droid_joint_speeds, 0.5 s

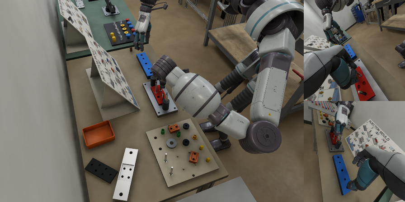R joints 107 60 -79 126 79 -59 12, 611 -123 140, 1 -1 -100, 58 82 0, 71, tips 21 12 153, 34 103 155, 9 104 155. L joints 72 56 -41 120 97 -76 -36, 570 165 91, -2 -6 -100, -4 100 -6, 0, tips 25 -45 133, 27 -68 135, 9 -55 79. Torso joints 428. Base. Camera 756 941 885, -12 -64 -76, -98 18 0

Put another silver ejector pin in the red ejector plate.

[0.00, 0.00, 0.00, 0.00, 0.00, 0.00, 0.00, 0.40, 0.000, 0.000, 0.000, 0.000, 0.000, 0.000, 0.000, 0.000, 0.000, -0.01, 0.00, 0.00, 0.00, -0.01, 0.01, -0.01, 1.00, -0.003, 0.014, 0.004, -0.001, -0.013, 0.005, 0.000, 0.000, 0.000, 0.000, 0.000, 0.000, 0.000]
